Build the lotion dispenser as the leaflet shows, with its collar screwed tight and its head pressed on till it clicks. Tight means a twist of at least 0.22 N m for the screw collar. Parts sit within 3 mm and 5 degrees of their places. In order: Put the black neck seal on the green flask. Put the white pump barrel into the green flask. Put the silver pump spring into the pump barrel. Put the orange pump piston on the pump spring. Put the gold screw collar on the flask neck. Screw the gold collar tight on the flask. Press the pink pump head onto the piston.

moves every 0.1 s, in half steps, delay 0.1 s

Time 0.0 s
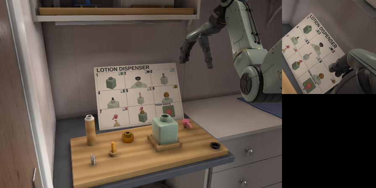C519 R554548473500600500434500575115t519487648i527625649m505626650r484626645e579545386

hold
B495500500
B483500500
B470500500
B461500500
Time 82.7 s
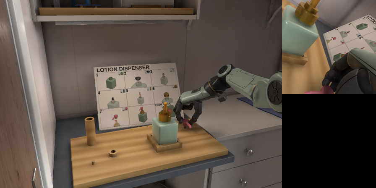C519 R547611467490599512406487530023t520534649i531576650m508577650r487548573e589545371

R501480497
R503460495r500501497
R505434490
R504412486r500501498
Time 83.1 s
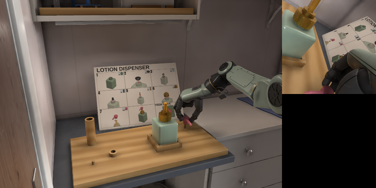C519 R547607466490599512406487530023t520534649i530576650m508577650r487549570e589547369

R492404475
R478408463496500499500
R460418452493498498500r500502499
R445430444
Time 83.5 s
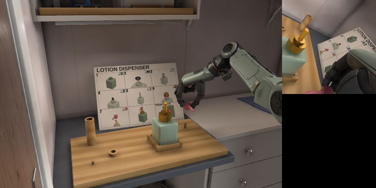C519 R546587461490599512406487531023t520534649i530576650m508577650r487550568e589550365

R433442439493496498500
R430446436493496498500
R430450436493496498500
R432456437494496500500
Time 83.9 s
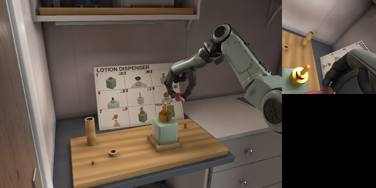C519 R533573448492599509405490529023t520534649i530576650m508577650r487552568e583553361

R448486453494498500500
R468518470
R486520488
R495508497498498501500
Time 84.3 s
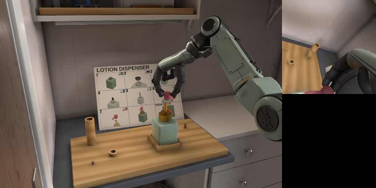C519 R522570437492600505404491528023t520534649i530576650m508577650r487552568e578555357

hold
hold
R499500498501498504500
R499502498500498508500
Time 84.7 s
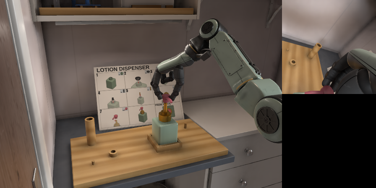C519 R521571437492600504404491528023t520534649i530576650m508577650r487552568e577555357

R502508499
R502512499501500504500
R500516500
R499518498500500500500
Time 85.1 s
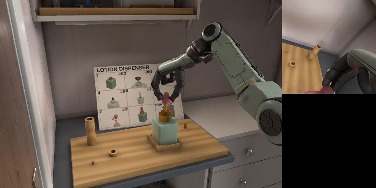C519 R521572437488599505404487526023t520534649i530576650m508577650r487552568e579556356

R499520498
R500522500
hold
hold
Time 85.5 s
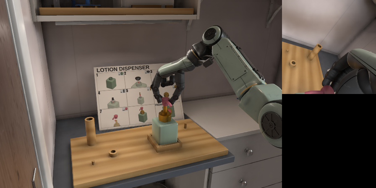C519 R521574437487599506404486526023t520534648i530576650m508577649r487552568e579557355

hold
R500512500
R500510500
R500504500
